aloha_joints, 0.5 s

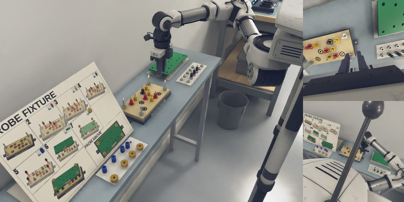R joints 61 104 -82 120 -74 89 -121, 654 6 107, 1 0 -100, 1 -100 0, 23. Torso joints 632. Base. Camera 176 874 710, 41 -67 -61, -86 -51 -1
[1.065, 1.823, -1.433, 2.086, -1.293, 1.557, -2.111, 0.20, 0.632, 0.000, 0.000, 0.000]

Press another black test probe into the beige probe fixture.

[1.411, 1.772, -1.371, 2.215, -1.296, 1.602, -2.319, 0.20, 0.632, 0.000, 0.000, 0.000]
